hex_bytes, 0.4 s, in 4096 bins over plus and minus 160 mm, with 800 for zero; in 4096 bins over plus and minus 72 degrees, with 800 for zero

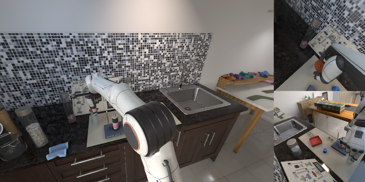R -301 483 632, 0 100 0, -56 0 83, 26, tips 20 34 176, 21 99 178, 9 64 89, -14 61 79, -31 60 72. Camera 618, 0 46 89, 100 0 0

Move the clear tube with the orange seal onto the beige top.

7F87FF815800800800EB180D8027FF800800800800800800800800800800800800
